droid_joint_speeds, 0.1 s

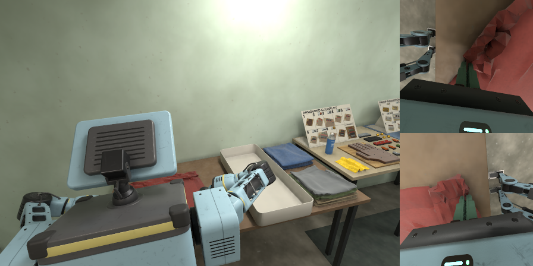R joints 107 55 -123 121 69 -61 -18, 359 -268 18, 0 0 -100, -100 0 0, 3. L joints 107 37 -123 117 72 -61 -5, 375 173 17, 0 0 -100, 100 0 0, 3. Torso joints 467. Base. Camera -398 -167 906, 91 -13 -40, -18 -98 -9

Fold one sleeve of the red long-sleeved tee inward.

[0.35, 0.12, 0.24, 0.03, 0.59, -0.31, -0.34, 0.99, 0.23, 0.09, 0.18, 0.00, 0.49, -0.19, -0.31, 0.98, 0.001, 0.000, 0.000, 0.00]
